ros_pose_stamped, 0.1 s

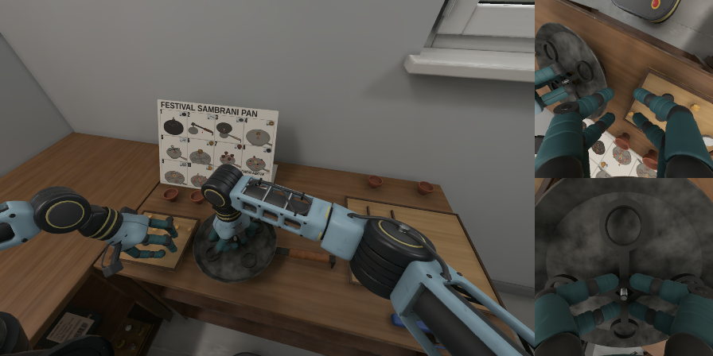R 392 162 57, 0 -1 -100, 74 -68 0, 11, tips 19 -13 109, 19 14 109, -19 13 109, -19 -11 109. L 324 314 106, 26 -38 -89, -31 84 -45, 23, tips 19 19 131, 19 -20 131, -19 -19 131, -19 20 131. Base. Head 12 45. Camera 132 20 585, 69 15 -71, 21 -98 0
right_pose: {position: {x: 0.3917, y: 0.1618, z: 0.0569}, orientation: {x: 0.915, y: 0.403, z: -0.003, w: 0.002}}
right_gripper: {position: 0.0108}
right_thumb: {thumb_x: 0.0185, thumb_y: -0.0131, thumb_z: 0.1090}
right_index: {index_x: 0.0186, index_y: 0.0140, index_z: 0.1091}
right_middle: {middle_x: -0.0186, middle_y: 0.0125, middle_z: 0.1091}
right_ring: {ring_x: -0.0186, ring_y: -0.0114, ring_z: 0.1091}
left_pose: {position: {x: 0.3244, y: 0.3138, z: 0.1062}, orientation: {x: -0.184, y: 0.954, z: -0.216, w: 0.096}}
left_gripper: {position: 0.0229}
left_thumb: {thumb_x: 0.0187, thumb_y: 0.0193, thumb_z: 0.1310}
left_index: {index_x: 0.0186, index_y: -0.0197, index_z: 0.1313}
left_middle: {middle_x: -0.0186, middle_y: -0.0195, middle_z: 0.1310}
left_ring: {ring_x: -0.0186, ring_y: 0.0196, ring_z: 0.1313}
base: {forward: 0.0000, left: 0.0000, turn_left: 0.000}
head: {pan: 0.210, tilt: 0.784}

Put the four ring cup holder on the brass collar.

right_pose: {position: {x: 0.3919, y: 0.1616, z: 0.0523}, orientation: {x: 0.915, y: 0.403, z: -0.003, w: 0.002}}
right_gripper: {position: 0.0000}
right_thumb: {thumb_x: 0.0185, thumb_y: -0.0063, thumb_z: 0.1047}
right_index: {index_x: 0.0176, index_y: 0.0040, index_z: 0.1022}
right_middle: {middle_x: -0.0196, middle_y: 0.0036, middle_z: 0.1029}
right_ring: {ring_x: -0.0196, ring_y: -0.0044, ring_z: 0.1048}
left_gripper: {position: 0.0233}
left_thumb: {thumb_x: 0.0187, thumb_y: 0.0189, thumb_z: 0.1308}
left_index: {index_x: 0.0186, index_y: -0.0196, index_z: 0.1314}
left_middle: {middle_x: -0.0186, middle_y: -0.0203, middle_z: 0.1308}
left_ring: {ring_x: -0.0186, ring_y: 0.0199, ring_z: 0.1314}
base: {forward: 0.0000, left: 0.0001, turn_left: 0.000}
